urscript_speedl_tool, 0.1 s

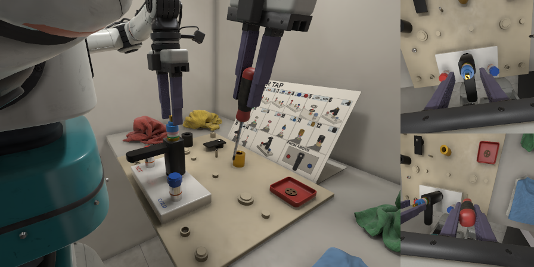R 85 80 389, -11 98 18, 52 21 -83, 29. L -79 161 535, 0 100 0, 54 0 -84, 59. Base. Camera 382, -1 36 93, 100 2 0

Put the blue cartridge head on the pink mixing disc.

speedl(in_tool([0.000, 0.000, 0.000, 0.00, 0.00, 0.00]), a=5) # right
rq_move(254) # right
speedl(in_tool([0.032, 0.000, -0.103, 0.00, 0.00, 0.00]), a=5) # left
rq_move(144) # left
set_base([0.000, 0.000, 0.00])
